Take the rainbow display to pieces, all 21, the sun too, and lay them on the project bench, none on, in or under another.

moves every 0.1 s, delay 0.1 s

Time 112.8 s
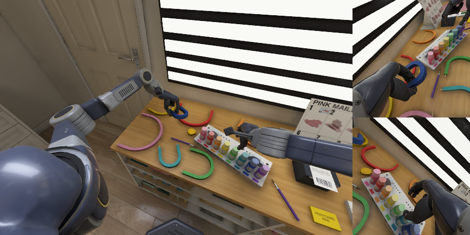C546 R567622332501600508530492595043t515517624i524576625m506576625r490540566l479539560e616541258 L493624378508597476412495452009t515466624i524442625m506441625r490457556l478458551e416580320

R501515500e495505509 L497547499514491505500e491518485
R500505499498501500500 L500546497513492505500t502479492m499510496e496519487
R500500498 L501541497509495503500t503478491i497512495m499511495e501518491
L501535497e505516495
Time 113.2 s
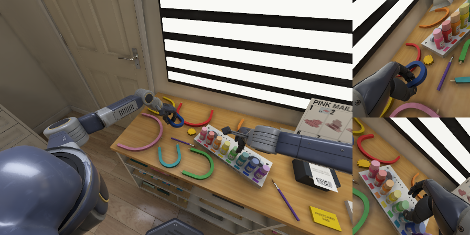C546 R568629333500600500534500594043t515517624i524576625m506576625r490540566l479539560e614544262 L490644380501600496420499440009t515466624i524442625m507441625r490457556l478458551e412588313

L500529499
L501524499t502480492i498511496m499510495
L500515499500499500500t501491497i499505498m500505498
L500506499t500501500i500499500m500499500
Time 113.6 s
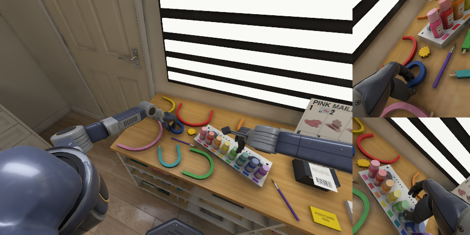C546 R568629333501600499534500594043t515517624i524576625m506576625r490540566l479539560e614544262 L490658380500600499421500439009t515465624i524441625m506441625r490457556l478458551e414594311

Lt500501500i500498500m500498500
Lt500502500i500497500m500496500
L500501499t500503500i500496500m500496500
Lt500507500i500492500m500493500r500502502l500501501
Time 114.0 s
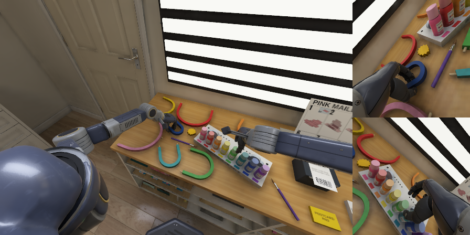C546 R568629333501600500534500594043t515517624i524576625m506576625r490540566l479539560e614544262 L490659380500600499421500438013t515468624i524440625m506439625r490457556l478458551e414595311

Lt500508500i500491500m500493500r500502506l501502505
Lt500506501i500494501r500500505l500501504
L500495498t500509501i500491501m500492501r500500503l501502504
L500486498t500509501r500500502l501502503
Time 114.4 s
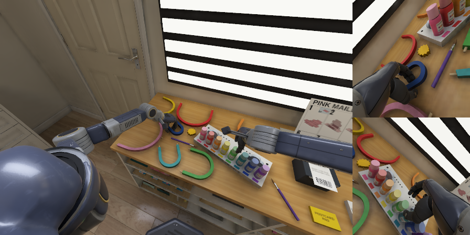C546 R568629333500600500534500594043t515517624i524576625m506576625r490540566l479539560e614544262 L490660380500600499421500438026t515473624i523433625m506432625r490459561l478460555e414595311

L500475499500501500500t500503500i500497500m500498500l501501503
L500467499r500500502e494483506
L509463495500502500500t500502500i500498500m500497500r500500502e497480510
L522462490500503500500r500500502l500500501e504481513
